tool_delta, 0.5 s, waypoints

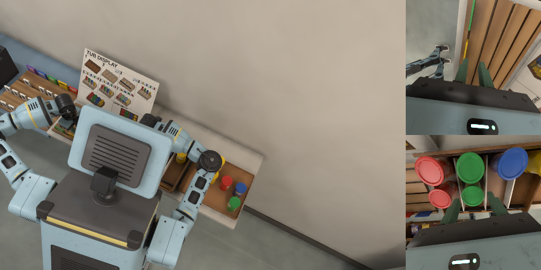R -66 1363 685, 1 100 1, 96 -1 -29, 63. L -427 1396 773, 0 100 1, 43 -1 90, 24. Base. Camera 2335, 13 86 49, 99 -14 0

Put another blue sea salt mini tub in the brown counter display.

R552693488500498550500 L500500500 B500500500
